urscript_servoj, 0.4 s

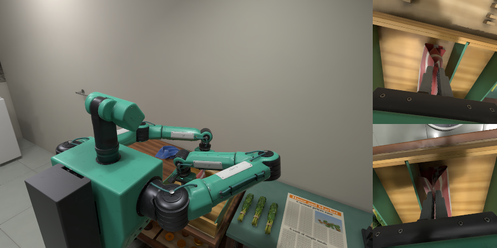R joints 98 34 -107 133 -101 81 96, 415 -115 143, 14 -6 -99, -4 100 -6, 4. L joints 85 -1 -88 61 -87 89 -116, 638 -107 145, -14 -7 -99, 4 -100 7, 11. Torso joints 657. Base. Camera -356 -516 912, 80 44 -41, 50 -87 5
servoj([1.7170, 0.6013, -1.8726, 2.3154, -1.7681, 1.4076, 1.6822]) # right
rq_move(246) # right
servoj([1.4786, -0.0119, -1.5352, 1.0651, -1.5194, 1.5579, -2.0299]) # left
rq_move(230) # left
set_torso([0.657])
set_base([0.000, 0.000, 0.0000])

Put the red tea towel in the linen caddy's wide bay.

servoj([1.7037, 0.4949, -1.8918, 2.2655, -1.7725, 1.4312, 1.7419]) # right
rq_move(248) # right
servoj([1.4486, 0.0624, -1.5261, 1.1344, -1.5233, 1.5133, -2.0447]) # left
rq_move(242) # left
set_torso([0.653])
set_base([0.000, 0.000, 0.0001])
